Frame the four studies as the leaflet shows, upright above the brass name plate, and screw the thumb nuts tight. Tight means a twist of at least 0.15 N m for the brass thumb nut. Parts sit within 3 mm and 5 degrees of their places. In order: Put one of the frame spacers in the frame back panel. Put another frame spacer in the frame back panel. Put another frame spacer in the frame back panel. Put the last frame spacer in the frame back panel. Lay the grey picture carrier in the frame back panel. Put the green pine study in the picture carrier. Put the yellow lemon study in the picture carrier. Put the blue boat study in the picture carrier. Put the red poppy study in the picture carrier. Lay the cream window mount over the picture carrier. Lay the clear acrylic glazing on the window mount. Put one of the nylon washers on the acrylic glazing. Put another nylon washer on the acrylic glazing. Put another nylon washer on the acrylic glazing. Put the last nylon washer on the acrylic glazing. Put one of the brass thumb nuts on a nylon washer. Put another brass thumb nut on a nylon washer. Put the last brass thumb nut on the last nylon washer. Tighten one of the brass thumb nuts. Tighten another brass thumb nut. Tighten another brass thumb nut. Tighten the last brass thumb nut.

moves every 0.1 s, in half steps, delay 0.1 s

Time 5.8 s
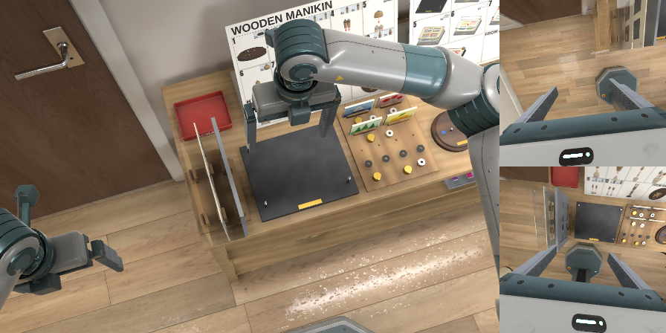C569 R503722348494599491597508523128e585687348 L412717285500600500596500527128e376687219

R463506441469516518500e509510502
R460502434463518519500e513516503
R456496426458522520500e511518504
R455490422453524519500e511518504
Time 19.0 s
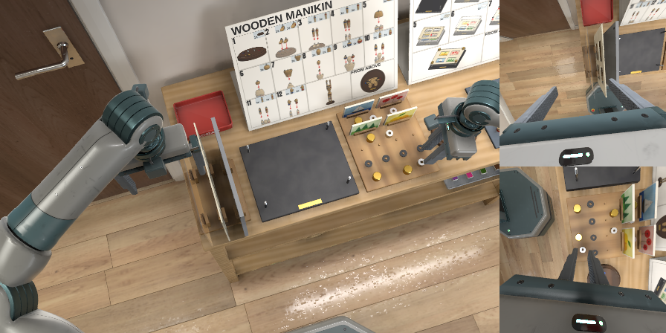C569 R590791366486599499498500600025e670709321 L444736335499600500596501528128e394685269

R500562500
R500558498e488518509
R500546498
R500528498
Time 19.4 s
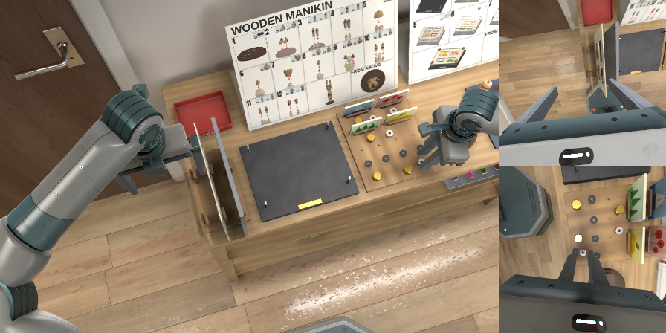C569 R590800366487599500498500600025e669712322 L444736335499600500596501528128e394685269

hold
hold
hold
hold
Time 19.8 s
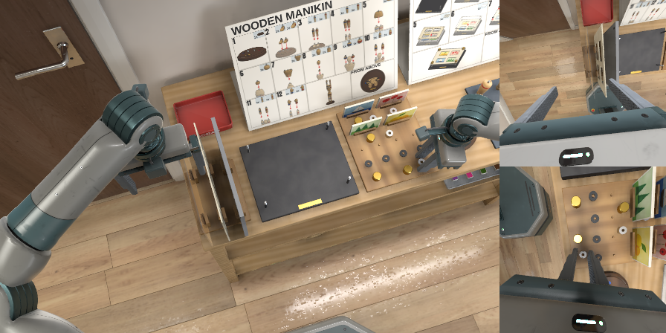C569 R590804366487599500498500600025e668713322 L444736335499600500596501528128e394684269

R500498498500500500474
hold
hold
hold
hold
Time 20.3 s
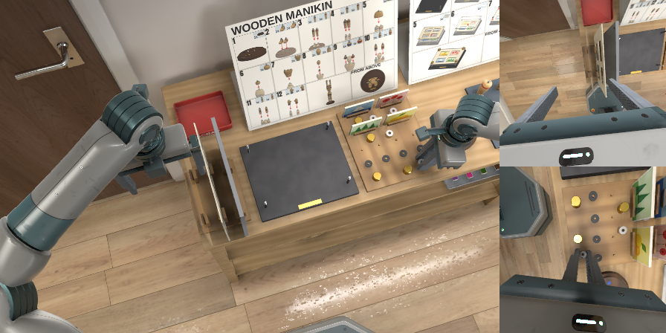C569 R590804366487599500498500600017e668713322 L444736335499600500596501528128e394684269

hold
R500472498
R498446499
R489414498
R475402500500498500500
R439420504500494500500
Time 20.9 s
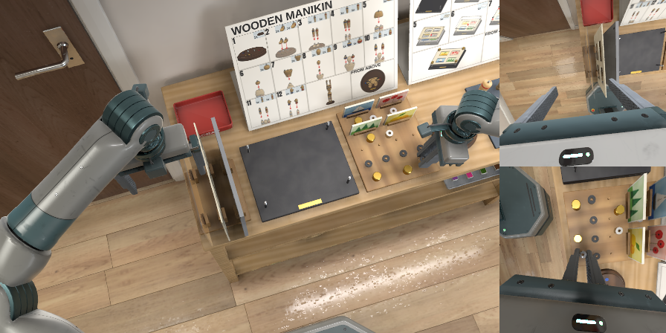C569 R590797366487599500498500600017e669711322 L444736335499600500596501528128e394684269

R401450507500492500500e428484560
R371476510500490500500
R357490511500490500500
R353494512500490500500
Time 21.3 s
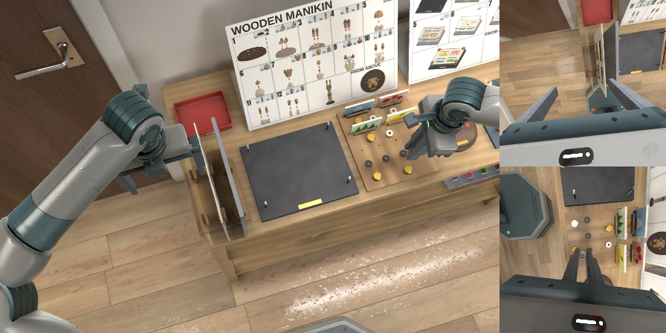C569 R574787368487599499494500600017e656708332 L444736335499600500596501528128e394685269

R352496510500492500500
R352498510500492502500e367504564
R352498510502490501500
R351498513502490501500
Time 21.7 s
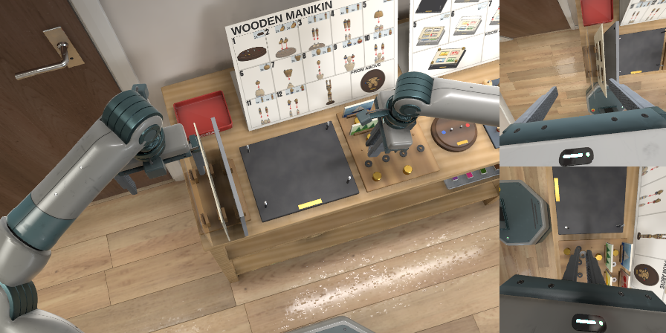C569 R551787370487599498489501599017e636708342 L444736335499600500596501528128e394684269

R353498512502490501500
R353498512502490501500
R353498512502490501500e356508526
R353496512502490501500e350506519
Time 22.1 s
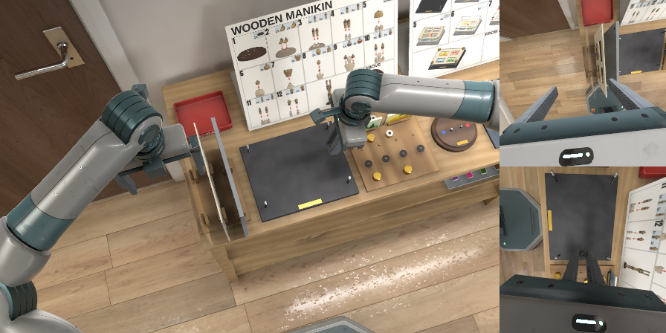C569 R530787372487599497484500599017e619709347 L444736335499600500596501528128e394684269

R353496512500490502500e347504512
R352498510500490500500e346504502
R355498512502492501500
R357498511502492501500
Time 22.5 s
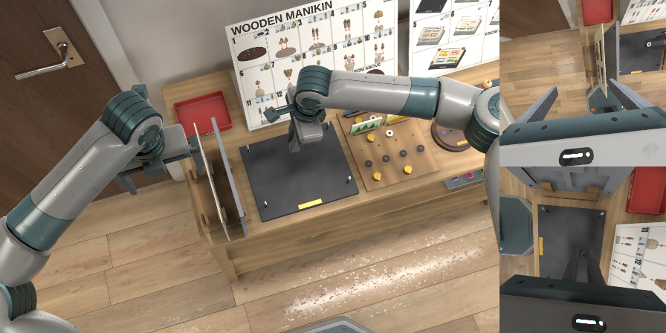C569 R503787374487599496478501597017e589710349 L444736335499600500596501528128e394685269

R365502511502492501500
R389514508502492501500
R417522505502494501500
R451520503
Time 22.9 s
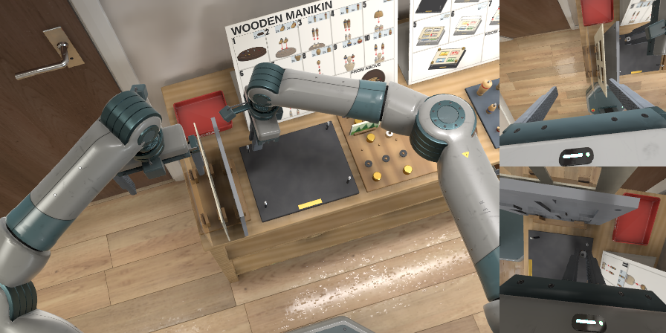C569 R482789376487599496473501596017e568713346 L444736335500600500596501528128e394685269

hold
hold
hold
hold
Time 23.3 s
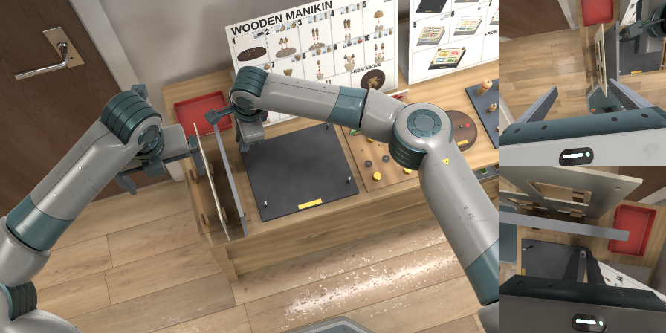C569 R478791376487599496472500596017e565714344 L444736335499600500596501528128e394685269

hold
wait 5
R506498501
hold
hold
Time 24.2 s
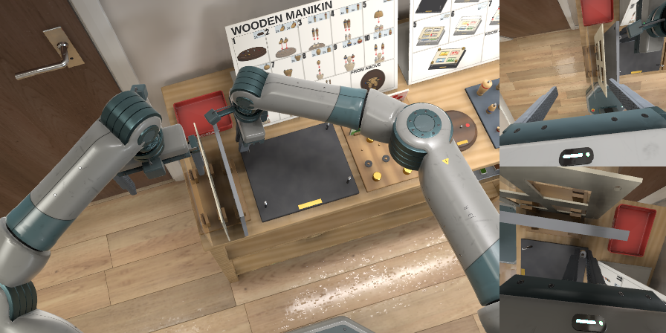C569 R478791376487599496472500596017e565714344 L444736335500600500596501528128e394685269

hold
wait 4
R506498499
R510498500
R512500499
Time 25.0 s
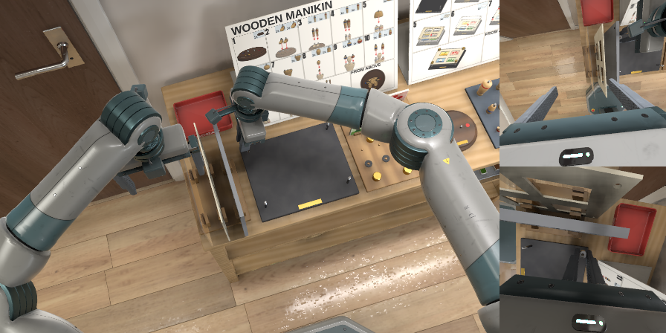C569 R478791377487599496472500596017e565714345 L444736335500600500596501528128e394685269

R515502501
R512506499
R510510500
R508512498
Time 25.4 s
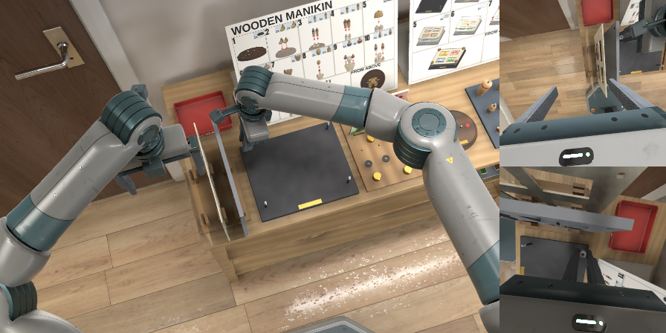C569 R480792377487599496472500596017e567714345 L444736335500600500596501528128e394685269

R508512498
R506512499e493502497
R504512499e491506496
R504512499e489508496
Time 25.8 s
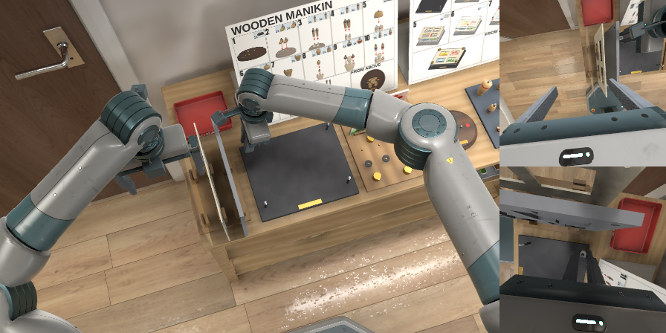C569 R481794377487599496472500596017e567715345 L444736335500600500596501528128e394684269

R501510498e489510496
R502506500
R501502498
R501500498
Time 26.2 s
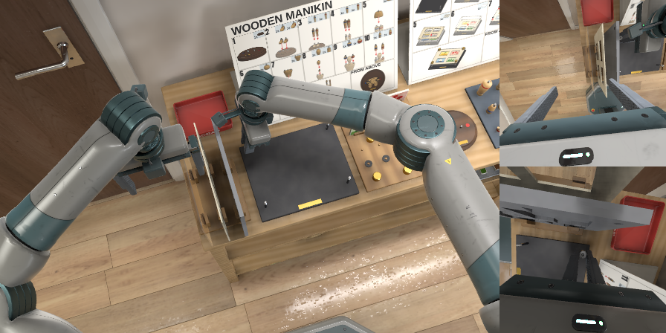C569 R481796377487599496472500596017e567716345 L444736335500600500596501528128e394684269

hold
R503500497
hold
R504500499
hold
R502500500
R501502498
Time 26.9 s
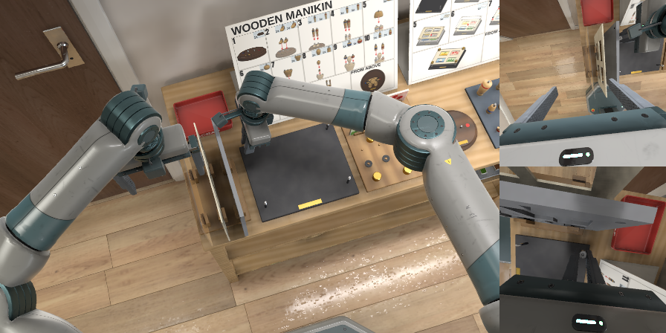C569 R481796377487599496472500596017e567716345 L444736335500600500596501528128e394684269

R501506498
R501510498
R503512497
R503514497
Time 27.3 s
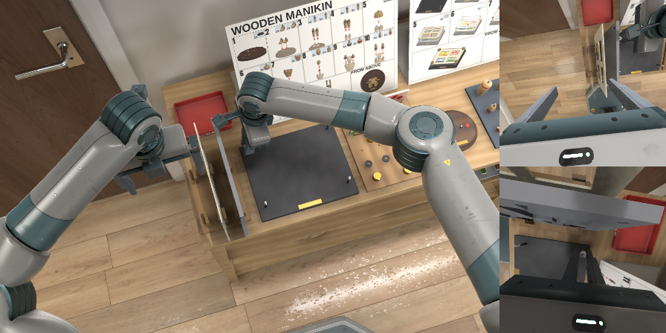C569 R481798377487599496472500596017e567717345 L444736335500600500596501528128e394684269

R504512499
R502512500
R501512498
R501514498
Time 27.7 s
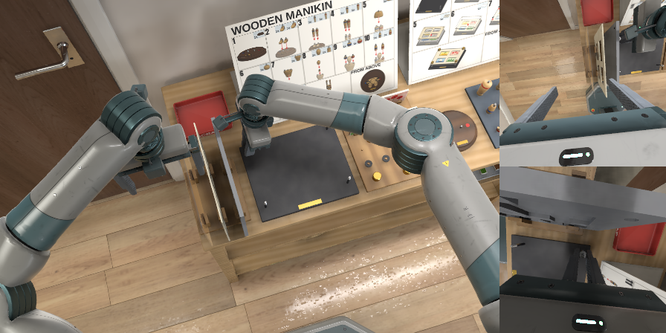C569 R481800377487599496472500596017e566719344 L444736335500600500596501528128e394684269

R501514498
R501514498
R501510498
hold
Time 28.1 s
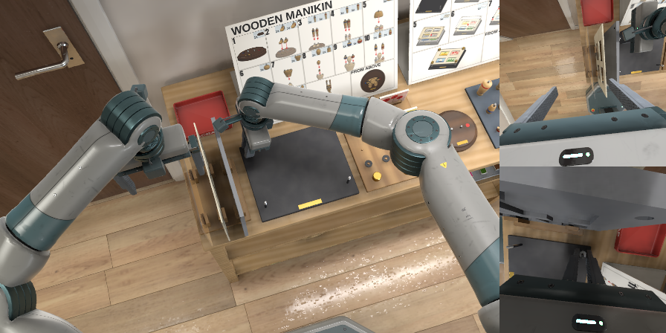C569 R481803377487599496472500596017e566720344 L444736335500600500596501528128e394684269

R504500499
hold
hold
hold
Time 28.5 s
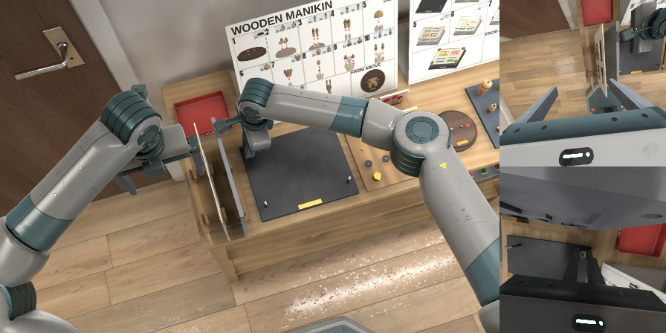C569 R481803377487599496472500596017e566721344 L444736335500600500596501528128e394684269

R501498498500500500514
R501498498500500500509
hold
hold
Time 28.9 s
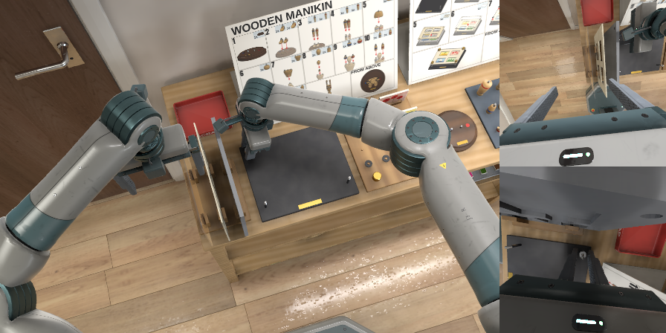C569 R481803377487599496472500596026e566721344 L444736335500600500596501528128e394684269

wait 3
R502480500
R504458499
R508430500500502500500
R516410498500504500500e517448512
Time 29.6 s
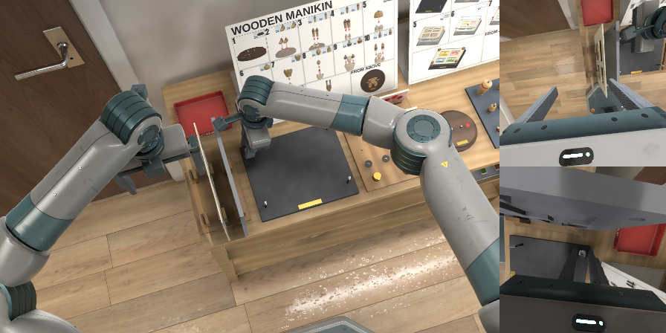C569 R481799377487599496472500596026e567718345 L444736335500600500596501528128e394684269

R546416502500516500500e550448519
R581436505500532500500e588460522
R615464510500544500500e617476524
R632480512498550500500e630486519
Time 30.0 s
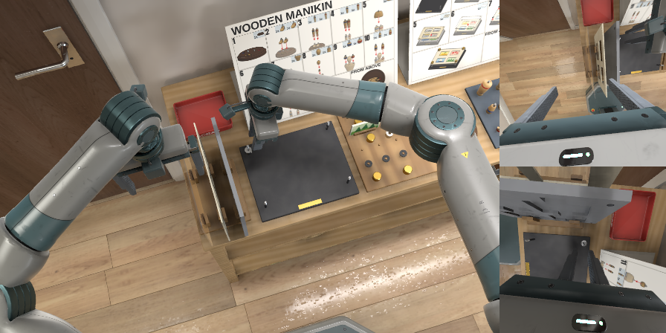C569 R491788378487599499486499599026e579711348 L444736335500600500596500528128e394684269

R639488512498552500500e634490511
R641490512498554500500e632492504
R641490512498554500500e627488499
R640492510498554500500
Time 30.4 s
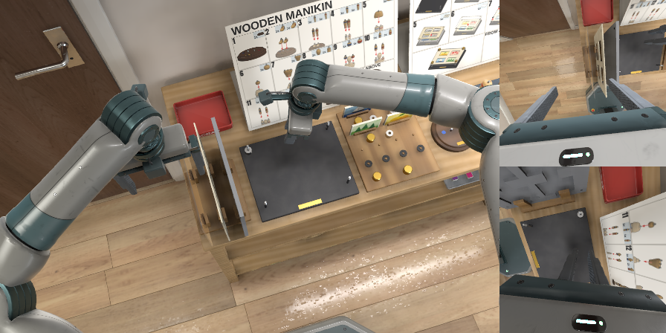C569 R513786381486599503515499599026e602708350 L444736335500600500596500528128e393684269

R641492512500554498500
R642492511500554498500
R642492511500556498500
R642492511498556500500
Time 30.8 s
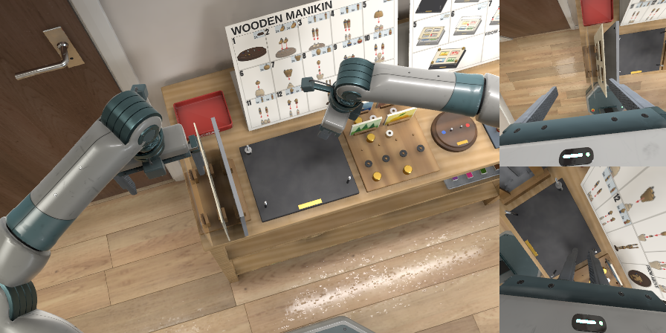C569 R532785383488599506541499591026e617707348 L444736335500600500596501528128e394685269

R641492512498554500500e607492466
R641492512498554500500e600490464
R636500511500554500500
R630510510500554498500
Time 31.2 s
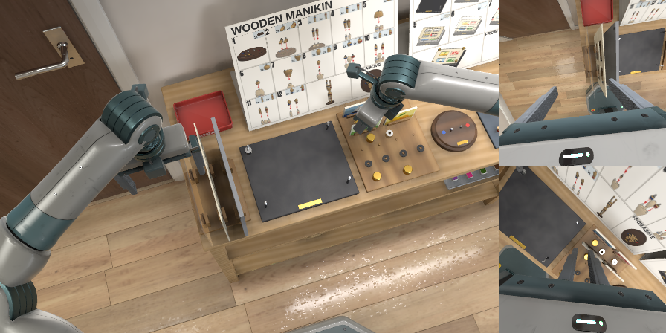C569 R557784385490599510569500572026e640706341 L444736335500600500596501528128e394684269

R607524508500548498500
R578534506500540498500
R546532502500526500500
R523520501
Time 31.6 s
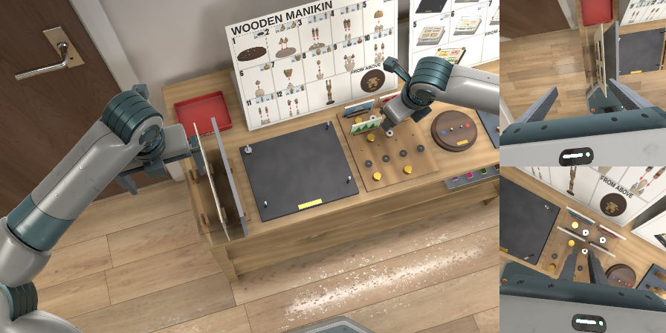C569 R571788387492599511583500555026e648707337 L444736335499600500596501528128e394685269

hold
hold
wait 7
R497498497
hold
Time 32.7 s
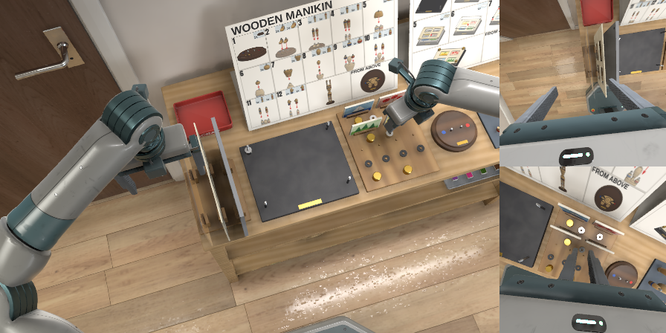C569 R573790387493599512585500552026e650709336 L444736335499600500596501528128e394684269

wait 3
R500498498
hold
hold
R500516498
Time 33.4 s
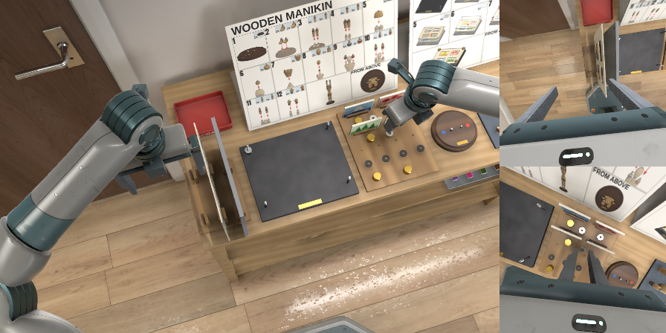C569 R572790387493599512585500552026e650709336 L444736335499600500596501528128e394684269

R500536498
R501556498500502500500
R501562498e487524505
R501558498e485526506
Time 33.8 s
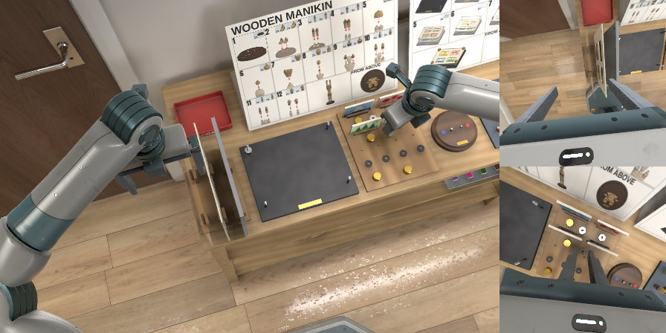C569 R572796387493599511586500552026e649711336 L444736335499600500596501528128e394684269

R500544498e487520505
R500528498
hold
hold
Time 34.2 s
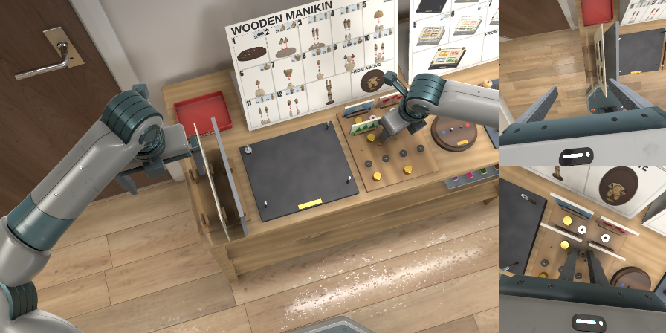C569 R572803387493599512586500551026e648714336 L444736335499600500596501528128e394685269

hold
hold
R500498498500500500474
hold
hold
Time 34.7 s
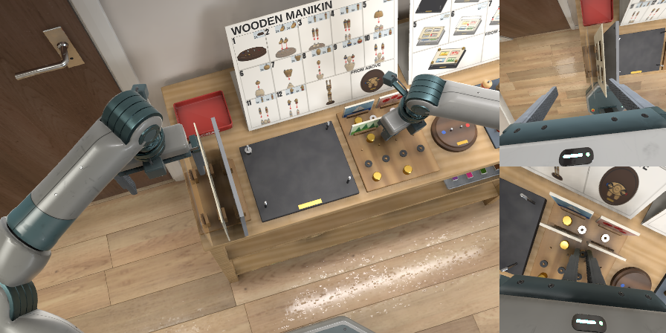C569 R572804387493599512586500551017e648715336 L444736335499600500596501528128e394685269

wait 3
R501474498
R501448498
R500414498
R492398494500496500500
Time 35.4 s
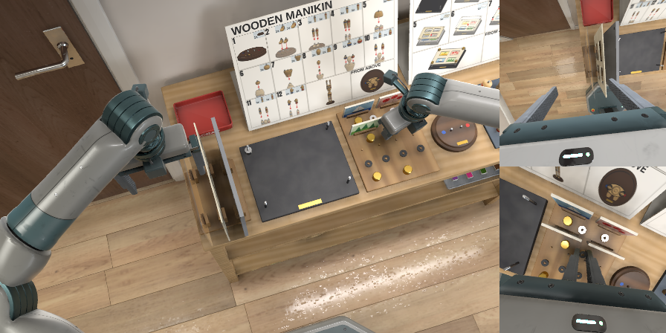C569 R572801387493599512586500551017e648713336 L444736335499600500596501528128e394685269

R466406479500484500500e490458509
R435428462500472500500e466464520
R405458445500458500500
R385482433500450498500
